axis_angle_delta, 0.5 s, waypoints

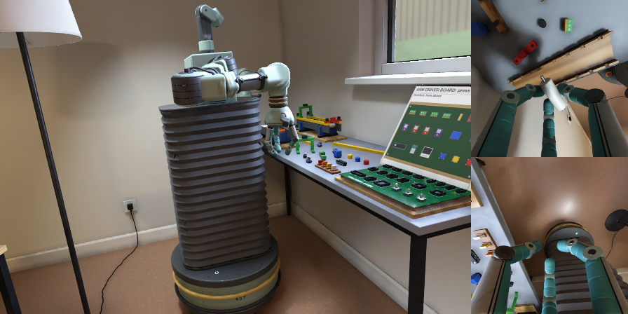R 141 -491 837, 1 7 -100, -78 62 3, 30, tips 0 -23 147, 20 12 147, -20 12 147. L 319 505 852, -1 14 -99, 4 -99 -14, 20, tips 0 22 147, 14 -9 145, -13 -9 145. Base. Camera -253 -1479 1093, 23 94 -24, 96 -26 -10

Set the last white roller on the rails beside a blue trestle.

right position: 0.0 0.0 0.0; rotation: 0.82 -0.57 0.05 0.1; gripper: 3.0; index: 0.0 0.0 0.0; middle: 0.0 0.0 0.0
left position: 1.4 -22.2 1.8; rotation: -0.27 0.96 0.05 1.1; gripper: 1.6; thumb: 0.0 -0.5 -0.2; index: 0.1 0.3 0.0; middle: -0.1 0.4 -0.1
base: 0.0 0.0 0.0
